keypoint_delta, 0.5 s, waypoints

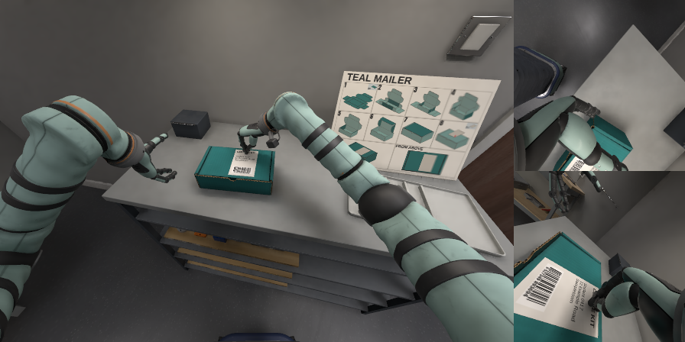R -33 352 437, -12 99 7, -88 -14 45, 0, tips 11 42 102, 17 37 103, 3 39 103. L -226 282 332, 21 35 91, 7 -94 35, 81, tips 12 10 103, 17 -85 105, 3 -90 105. Base. Head 0 31. Camera 1269, 0 71 70, 100 0 0

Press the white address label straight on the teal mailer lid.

R500505501500501498500501498t507530478i497479486m502489494 L429502516506497498504498501t500499500i500496498m500500499 B500500500 E499500
